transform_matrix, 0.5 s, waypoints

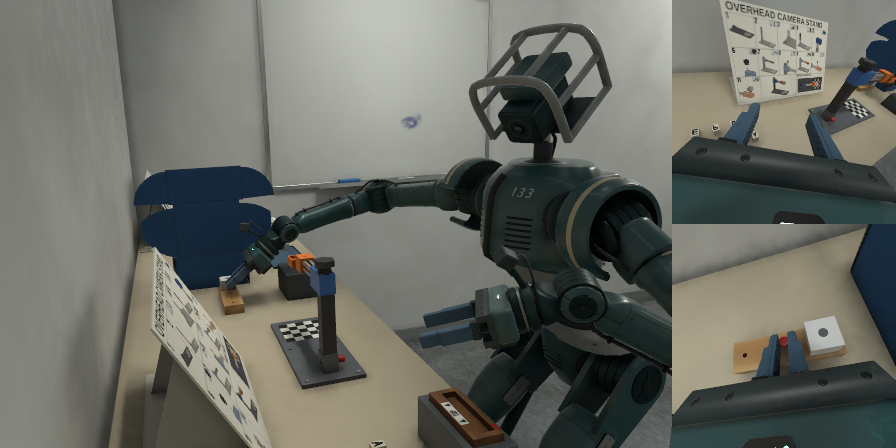R 642 -478 56, 77 -1 -64, -2 -100 -1, 12. L 442 286 194, 81 -50 -30, -53 -85 0, 65. Base. Camera 802 963 526, -30 -93 -22, -95 31 -3
right matrix: 0.643 -0.015 0.766 0.642 -0.014 -1.000 -0.008 -0.478 0.766 -0.006 -0.643 0.056; gripper: 0.012
left matrix: 0.255 -0.531 0.808 0.442 -0.165 -0.847 -0.505 0.286 0.953 -0.005 -0.304 0.194; gripper: 0.065
base: 0.000 0.000 0.000

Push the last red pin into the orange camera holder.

right matrix: 0.643 -0.016 0.765 0.642 -0.014 -1.000 -0.009 -0.478 0.765 -0.005 -0.644 0.092; gripper: 0.000
